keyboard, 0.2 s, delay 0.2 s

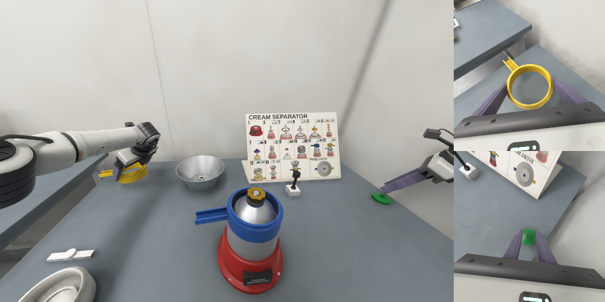R 579 365 420, -25 89 38, 84 0 55, 34. L -408 369 534, -59 74 31, 46 0 89, 114. Base. Camera 1208, 0 46 89, 100 0 0

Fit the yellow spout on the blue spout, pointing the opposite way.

L> r1 x6
